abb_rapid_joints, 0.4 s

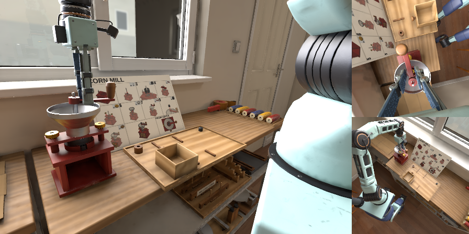R joints -29 34 -36 89 22 65 94, 559 38 246, 0 1 -100, -96 28 0, 28. Torso joints 330. Base. Camera 101 312 358, 49 -81 -32, -84 -53 5
MoveAbsJ [-29.2,33.7,-36.2,88.8,21.7,64.6,94.2], vmax, fine, tool0;
g_MoveTo 28.1;
Set_torso [329.5];
Set_base [0.0,0.0,0.0];

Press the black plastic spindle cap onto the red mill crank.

MoveAbsJ [-29.5,32.7,-36.7,88.0,20.9,66.3,94.8], vmax, fine, tool0;
g_MoveTo 30.4;
Set_base [-0.1,-0.2,0.0];
